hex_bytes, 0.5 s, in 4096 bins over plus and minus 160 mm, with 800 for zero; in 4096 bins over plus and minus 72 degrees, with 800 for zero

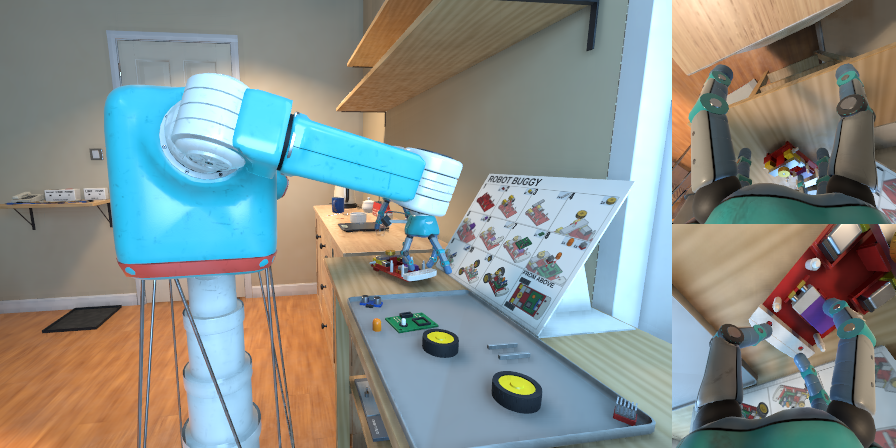R 207 251 833, 0 100 -1, 90 0 44, 39, tips 0 -26 123, 60 0 125, 0 26 123, -93 0 111. L 189 198 1114, 0 100 0, 85 0 53, 126, tips 0 73 123, 72 0 123, 0 -73 123, -72 0 123. Base. Camera 1111, 0 17 98, 100 1 0

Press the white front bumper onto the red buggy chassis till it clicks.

80E7FE8138018397F2B028008008007A88007EC800800800800800800800800800800800800000800800800800800800800800800800800800800800800
